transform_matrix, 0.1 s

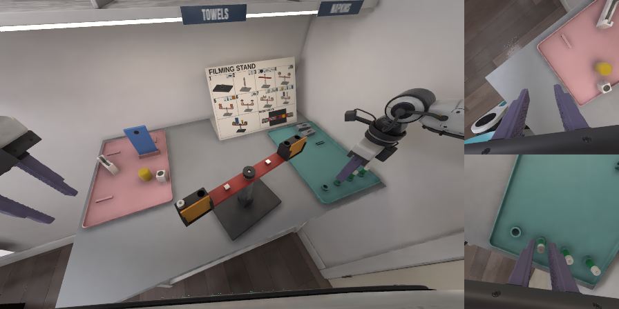R 427 -397 917, 0 0 -100, 53 -85 0, 25. L 300 340 1057, 0 0 -100, 98 -19 0, 45. Base. Head -3 48. Camera 149 -4 1352, 67 -3 -74, -5 -100 0
right matrix: 0.846 0.532 -0.003 0.427 0.532 -0.846 0.002 -0.397 -0.002 -0.003 -1.000 0.917; gripper: 0.025
left matrix: 0.186 0.983 0.000 0.300 0.983 -0.186 0.000 0.340 0.000 0.000 -1.000 1.057; gripper: 0.045
base: 0.000 0.000 0.000
head: -0.051 0.838

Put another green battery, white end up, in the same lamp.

right matrix: 0.846 0.533 -0.002 0.427 0.533 -0.846 0.002 -0.397 -0.001 -0.003 -1.000 0.915
